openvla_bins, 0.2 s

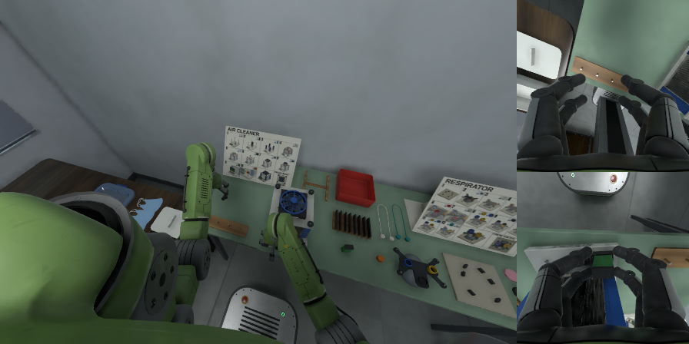R 62 307 781, -3 54 84, -98 -20 9, 29, tips 18 -22 147, 18 22 147, -18 23 146, -18 -23 147. L -188 101 784, 0 62 79, 100 -6 5, 51, tips 18 33 147, 18 -33 147, -18 -33 147, -18 33 146. Base. Head 17 52. Camera 887, 0 -62 -78

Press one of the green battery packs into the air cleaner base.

128 125 131 118 123 133 59 128 128 128 128 128 128 128 128 128 128 128 128 128 128 128 128 128 128 102 128 128 128 128 128 128 128 128 128 128 128 128 128 128 128 128 128
